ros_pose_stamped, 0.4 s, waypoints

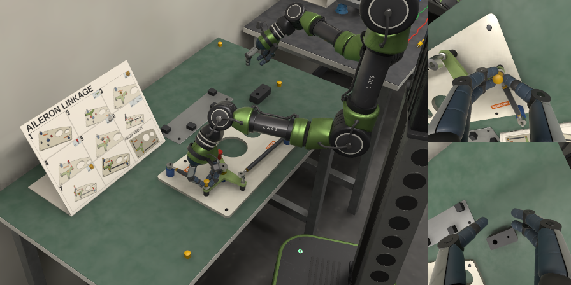R 438 -363 116, 38 -15 -91, -66 -73 -15, 40, tips 0 -29 145, 12 28 147, -12 28 146. L 472 235 68, -9 -3 -100, 78 61 -8, 8, tips 0 13 144, 12 -11 147, -12 -12 146. Base. Camera 196 1390 1270, 16 -73 -66, -97 -24 2
right_pose: {position: {x: 0.4384, y: -0.3632, z: 0.1164}, orientation: {x: 0.907, y: -0.366, z: 0.207, w: 0.000}}
right_gripper: {position: 0.0400}
right_thumb: {thumb_x: 0.0000, thumb_y: -0.0293, thumb_z: 0.1451}
right_index: {index_x: 0.0115, index_y: 0.0280, index_z: 0.1465}
right_middle: {middle_x: -0.0115, middle_y: 0.0276, middle_z: 0.1464}
left_pose: {position: {x: 0.4718, y: 0.2354, z: 0.0675}, orientation: {x: -0.438, y: -0.898, z: 0.031, w: 0.033}}
left_gripper: {position: 0.0076}
left_thumb: {thumb_x: 0.0000, thumb_y: 0.0131, thumb_z: 0.1443}
left_index: {index_x: 0.0115, index_y: -0.0106, index_z: 0.1470}
left_middle: {middle_x: -0.0115, middle_y: -0.0125, middle_z: 0.1461}
base: {forward: 0.0000, left: 0.0000, turn_left: 0.000}

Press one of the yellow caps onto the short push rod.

right_pose: {position: {x: 0.4394, y: -0.3628, z: 0.1163}, orientation: {x: 0.907, y: -0.366, z: 0.207, w: 0.000}}
right_gripper: {position: 0.0404}
right_thumb: {thumb_x: 0.0000, thumb_y: -0.0291, thumb_z: 0.1451}
right_index: {index_x: 0.0115, index_y: 0.0281, index_z: 0.1463}
right_middle: {middle_x: -0.0115, middle_y: 0.0279, middle_z: 0.1464}
left_pose: {position: {x: 0.4719, y: 0.2830, z: 0.1008}, orientation: {x: -0.418, y: -0.906, z: -0.035, w: -0.056}}
left_gripper: {position: 0.0241}
left_thumb: {thumb_x: 0.0000, thumb_y: 0.0224, thumb_z: 0.1444}
left_index: {index_x: 0.0115, index_y: -0.0227, index_z: 0.1464}
left_middle: {middle_x: -0.0115, middle_y: -0.0218, middle_z: 0.1457}
base: {forward: 0.0001, left: 0.0000, turn_left: 0.000}
